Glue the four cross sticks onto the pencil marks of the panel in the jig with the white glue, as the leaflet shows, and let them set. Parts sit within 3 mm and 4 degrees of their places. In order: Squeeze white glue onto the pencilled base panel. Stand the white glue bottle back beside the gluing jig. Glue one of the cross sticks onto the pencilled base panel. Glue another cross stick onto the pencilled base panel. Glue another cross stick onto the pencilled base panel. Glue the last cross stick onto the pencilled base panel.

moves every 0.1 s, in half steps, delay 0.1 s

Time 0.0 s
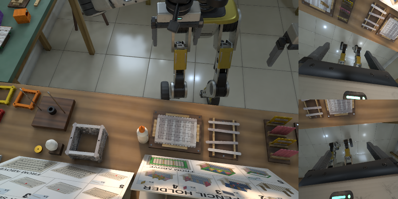C561 R512632370500600500400500498110e451610393 L593633350500600500400500498110e652584392

hold
B502500495
B507500482
B513500466
L496502497 B518499451
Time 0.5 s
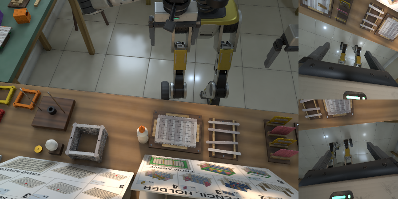C561 R507632370500600500400500503110e448610396 L588633346500600500400500503110e648584384

R497500499 B522499440
L497500499 B524498435
R498500501 B524498436
B522499441
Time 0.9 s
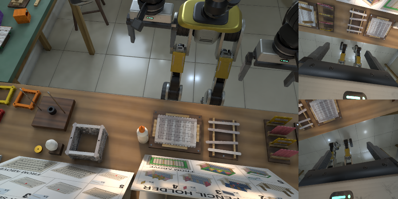C561 R490632371500600500403500522110e437610409 L564633332500600500402500522110e631584358

B518500451
B513500465
R503500501 B506499482
R502500499 L503498501
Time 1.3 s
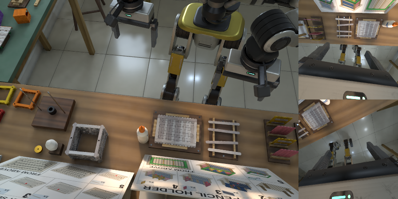C561 R480633373500600500406500533110e432610417 L550633326500600500406500533110e619584345

hold
L503500501
hold
R500500500
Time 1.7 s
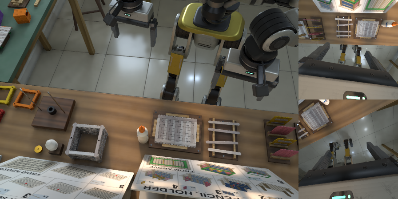C561 R481632374500600500406500533110e432610416 L550633327500600500405500533110e620584345

hold
hold
R501502497500500500460 L501504502500500500460
R507510484495504503460e503492496 L506518506500496500460
R516522468490510508460e508482489 L513538511500492500460
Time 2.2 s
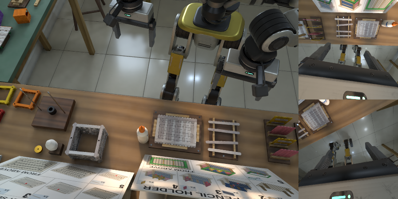C561 R481633372499600498406500534071e433609416 L551635327500600500405500532074e621585345

R525534450485516511486e514470481 L521560518500490500460
R529542438482520512500e519466473 L527574524500488500460
R531544432480522513500e528480457 L531582526500486500483
R532546430478522514500e536494446 L531582526500484500500
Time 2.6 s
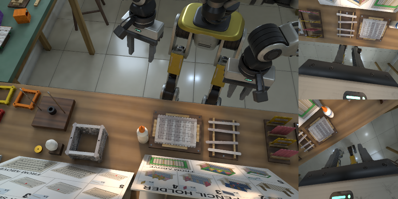C561 R487642360489599487412496547057e437603409 L556650332500600500403500523019e627590345

R533548429477522515500 L527574524500486500500
R533546429477522515500 L522564520500488500500
R532546430478524514500 L515546515500492500500
R530548431478524514500 L510530510501494502500
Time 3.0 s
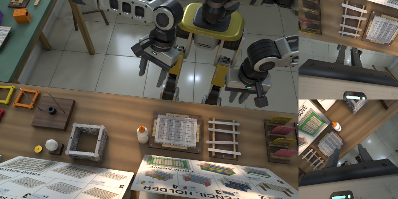C561 R494652344474593475422495563057e447605396 L561664336500600500401500514019e632596344

R526550433478522514500 L506514506
R520552434478520514500 L503504501
R511550441479520512500 L500500500
R500546452483518510500
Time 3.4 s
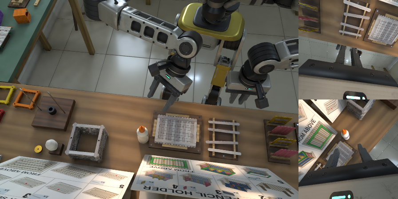C561 R498663330459585467434498575057e459609385 L562666337500600500401500512019e633597344

R490538466486512508500
R488528482491506505500
R492514493
R496504497
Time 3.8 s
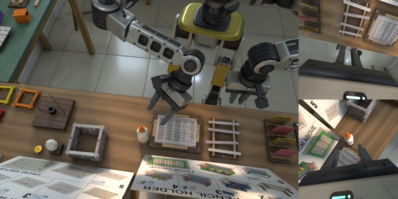C561 R496669325454581464438500579057e462613383 L562666337500600500401500512019e633597344

hold
hold
hold
R493512495495500507500
R483524491490500515500
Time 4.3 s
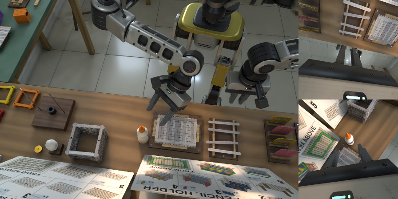C561 R496669325453581463438500579057e462613383 L562666337500600500401500512019e633597344

R475536484484500520500
R470542480480500525500
R469548478478500526500
R467548477480500525500
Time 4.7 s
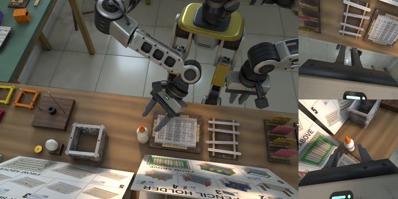C561 R490678321441566454439500579057e465618381 L562666337500600500401500512019e633597344

R467552477482500521500
R468550476486500517500
R476540481491500509500
R484526488497500504500
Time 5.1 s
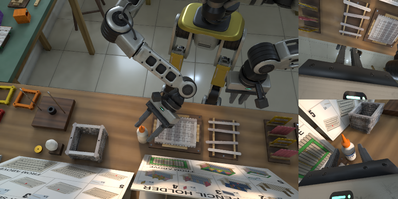C561 R483689316432551447439500579057e469625379 L562666337500600500401500512019e633597344

R494514494
R499504498
hold
R500500500500500500476
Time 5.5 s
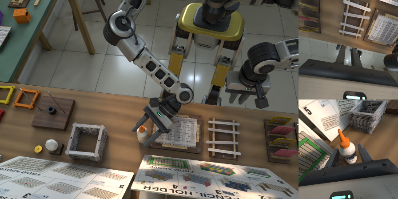C561 R482692315432550447439500579057e469626379 L562666337500600500401500512019e633597344

hold
hold
R500500500500500500494
hold
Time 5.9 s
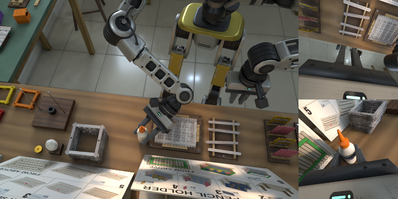C561 R482691315431550447439500579037e469626379 L562666337500600500401500512019e633597344

hold
R501488502500502491500
R503474501502504483500
R504462500504506475500
R505456502503508469500
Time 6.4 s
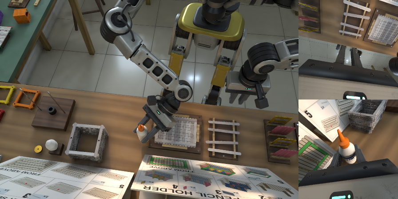C561 R482687315437559450441506581037e465623381 L562666337500600500401500512019e633597344

R507452501503508464500
R507456501503508464500
R509458500504508466500
R510460501504508466500
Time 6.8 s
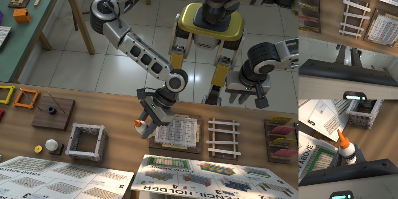C561 R484677315452575455450519584037e458617385 L562666337500600500401500512019e633597344

R512462500503508464500
R513462499503508464500
R513460499503508464500
R515460498503508464500
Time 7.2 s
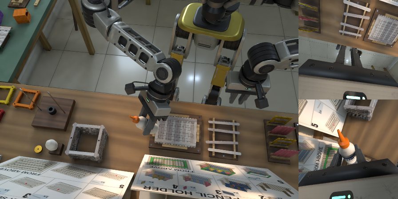C561 R487668315471587459462529588037e453615389 L562666337500600500401500512019e633597344

R518460499504508466500
R520460498504508466500
R521460497503508464500
R524462498503508464500
